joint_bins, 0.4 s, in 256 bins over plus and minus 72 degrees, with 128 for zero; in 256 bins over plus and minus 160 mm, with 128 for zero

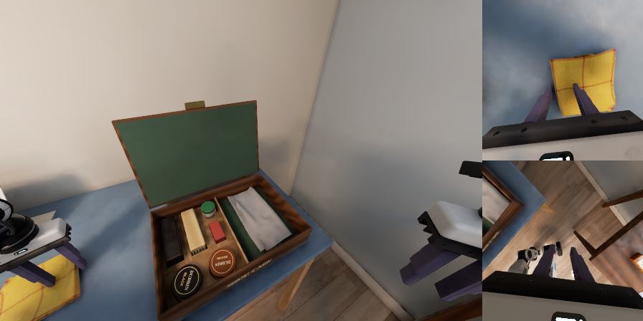R joints 127 81 -110 136 105 -97 75, 295 -312 183, 0 0 -100, -34 -94 0, 40. L joints 106 101 -119 113 -98 79 57, 300 501 23, 0 0 -100, -70 72 0, 54. Torso joints 361. Base. Head 5 35. Camera 157 8 527, 82 7 -57, 9 -100 0

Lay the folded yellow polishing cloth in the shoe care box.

128 128 128 128 129 128 128 79 130 127 123 127 127 126 128 83 127 128 128 128 128 128
